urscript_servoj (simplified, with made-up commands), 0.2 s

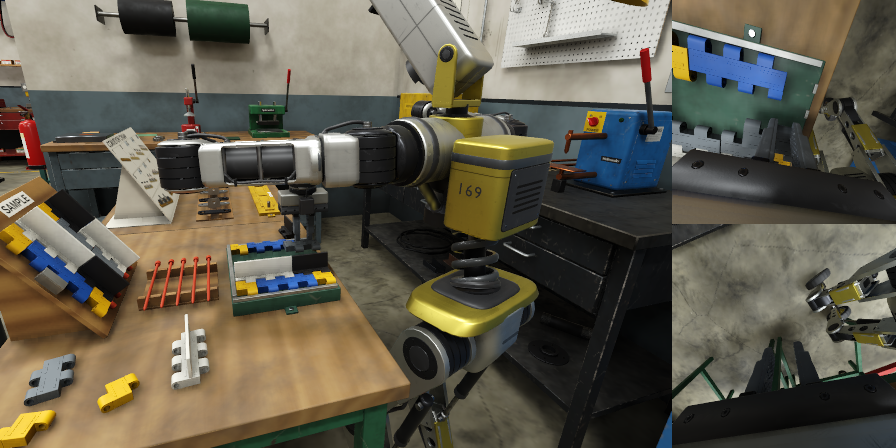R joints 87 64 -73 138 -80 101 9, 291 -215 153, 0 0 -100, -91 41 0, 28. L joints 85 61 -92 139 84 -87 58, 293 196 71, 0 0 -100, -34 -94 0, 19. Torso joints 403. Base. Camera -410 651 412, 74 -58 -34, -61 -79 2
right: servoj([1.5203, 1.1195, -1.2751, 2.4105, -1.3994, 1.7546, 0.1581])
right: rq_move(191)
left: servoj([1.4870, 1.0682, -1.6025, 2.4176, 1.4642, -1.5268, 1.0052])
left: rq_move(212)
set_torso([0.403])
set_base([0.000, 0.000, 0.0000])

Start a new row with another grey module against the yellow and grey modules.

left: servoj([1.4740, 1.0662, -1.6105, 2.4151, 1.4452, -1.5193, 1.0071])
left: rq_move(255)
